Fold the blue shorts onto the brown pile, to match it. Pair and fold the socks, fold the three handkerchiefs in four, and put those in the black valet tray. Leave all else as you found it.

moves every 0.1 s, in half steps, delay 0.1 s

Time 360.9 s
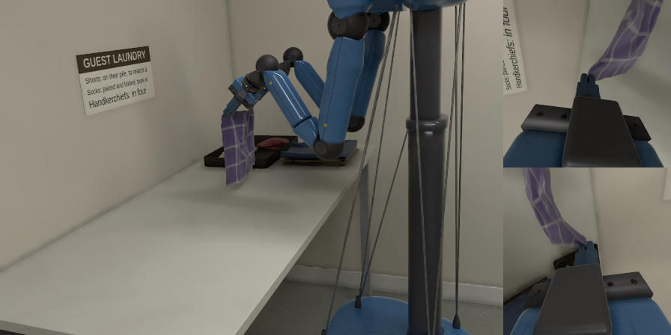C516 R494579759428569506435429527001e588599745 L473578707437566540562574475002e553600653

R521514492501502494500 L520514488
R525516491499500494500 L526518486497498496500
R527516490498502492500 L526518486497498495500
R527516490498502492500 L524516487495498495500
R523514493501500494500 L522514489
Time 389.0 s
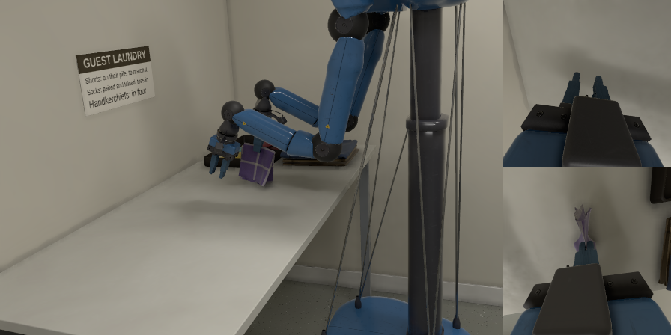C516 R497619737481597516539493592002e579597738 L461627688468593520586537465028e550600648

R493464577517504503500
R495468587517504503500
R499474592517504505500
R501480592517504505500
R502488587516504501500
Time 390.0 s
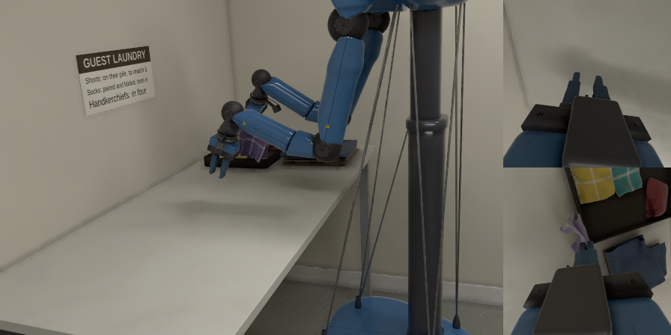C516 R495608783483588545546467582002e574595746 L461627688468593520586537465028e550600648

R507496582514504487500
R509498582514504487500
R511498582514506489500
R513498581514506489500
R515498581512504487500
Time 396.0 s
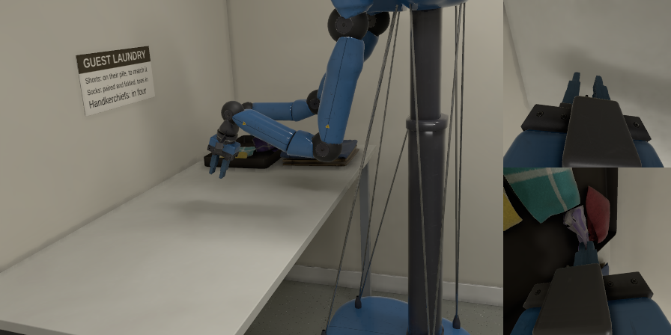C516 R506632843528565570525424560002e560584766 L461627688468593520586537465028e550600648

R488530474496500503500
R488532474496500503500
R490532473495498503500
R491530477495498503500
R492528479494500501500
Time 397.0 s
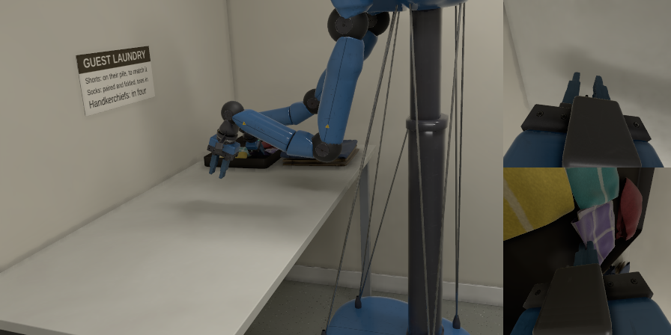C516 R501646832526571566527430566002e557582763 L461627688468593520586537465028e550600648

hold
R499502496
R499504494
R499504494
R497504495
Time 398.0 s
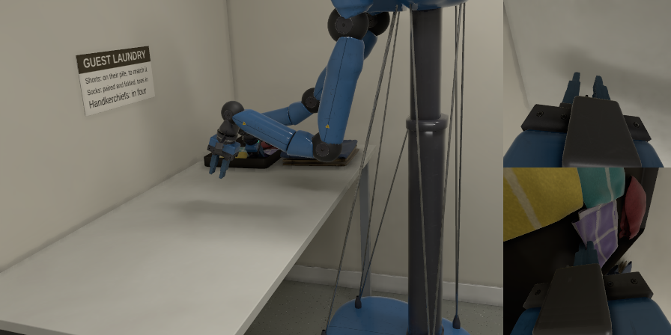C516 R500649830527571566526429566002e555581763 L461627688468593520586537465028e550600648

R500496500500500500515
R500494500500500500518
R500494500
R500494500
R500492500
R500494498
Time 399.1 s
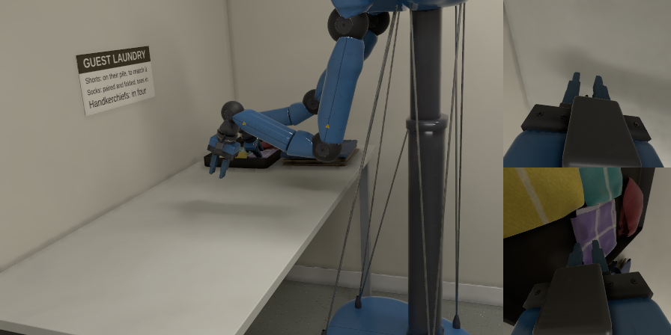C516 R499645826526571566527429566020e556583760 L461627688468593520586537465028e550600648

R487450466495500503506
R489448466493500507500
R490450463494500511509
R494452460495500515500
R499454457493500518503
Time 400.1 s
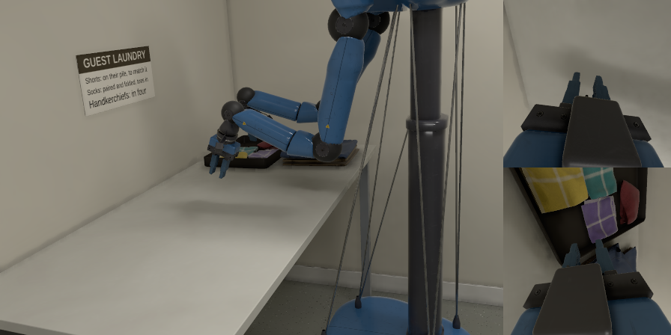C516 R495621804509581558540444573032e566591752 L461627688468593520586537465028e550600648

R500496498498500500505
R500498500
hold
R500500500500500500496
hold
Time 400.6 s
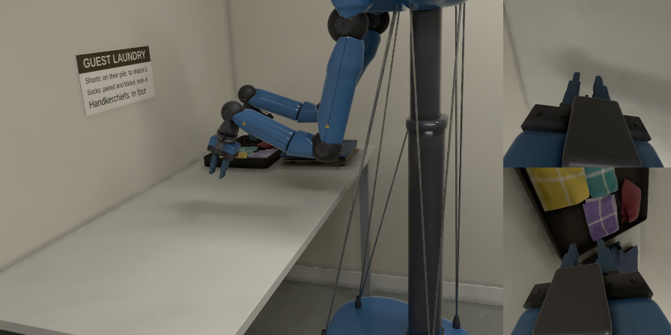C516 R496620803508582557540445573037e567591751 L461627688468593520586537465028e550600648

hold
R505496487497498505514 L505494497502500502506
R512492471492496510516 L513488495503500504518
R521486453487494515500 L521480492501498506500
R526480439482492520523 L528474488501498506531
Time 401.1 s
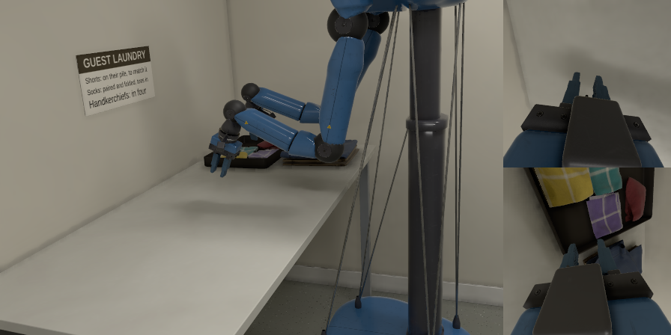C516 R497619799502585553541451576046e569593750 L463626687466592521585539466028e552600648

R529480431476490523500 L530468488503500505500
R530480426475490526525 L532468487504500507527
R531478424475490526500 L532468487504500507500
R531478424477490525535 L532470487504500507512
R528480427476490523500 L530470488503500505500
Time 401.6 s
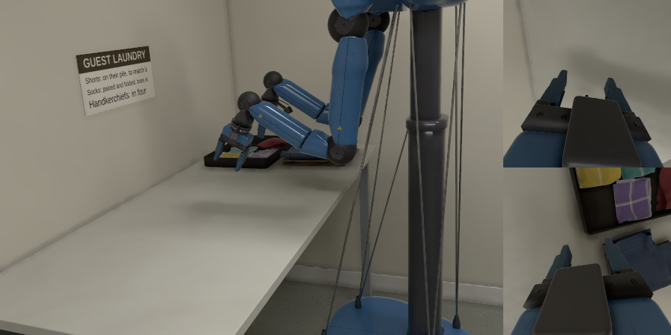C516 R506613779477592533542479588072e585599746 L472617683460589524583546467079e560601644

R525482434478490521511 L526474488503500505506
R520486449483492518500 L521480492501500506500
R513492465488496513500 L515486493501500504500
R507496482493498506500 L505492497
hold
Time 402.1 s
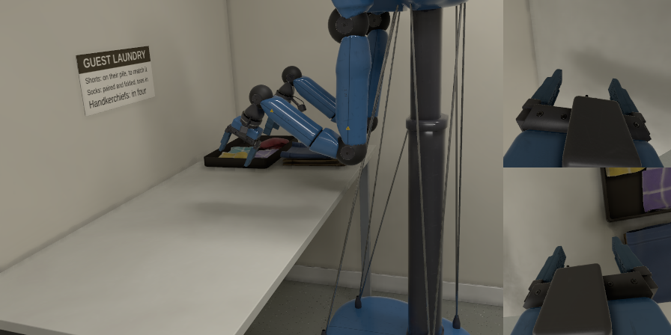C516 R511609765460590517537499593090e599601743 L478611681456586525580551468090e567602642

hold
hold
hold
hold
hold
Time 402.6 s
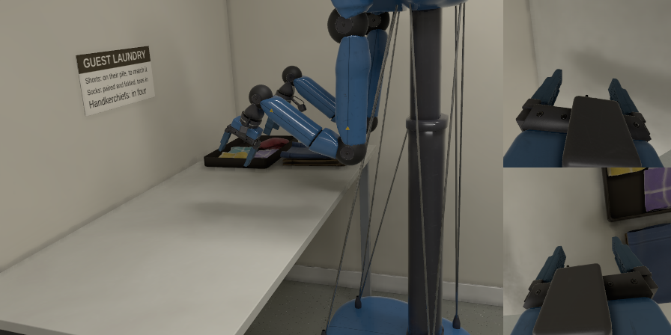C516 R511609765460590516537500593090e599601743 L477611681456586525580550468090e567602642

hold
hold
hold
hold
hold
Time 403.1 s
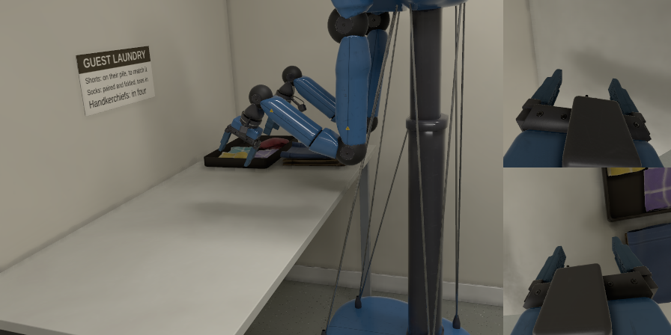C516 R511609765460590516537500593090e599601743 L477611681456586525580550468090e567602642

hold
hold
hold
hold
hold
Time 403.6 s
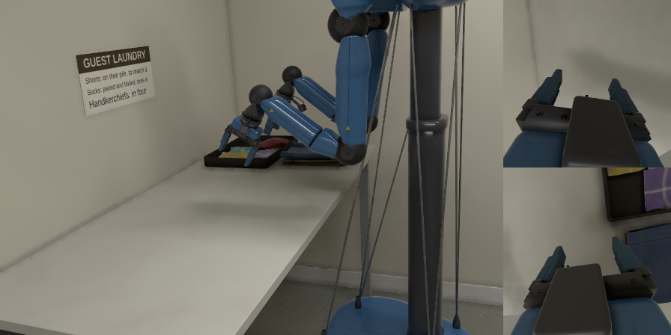C516 R511609765460590516537500593090e599601743 L477611681456586525580550468090e567602642

done
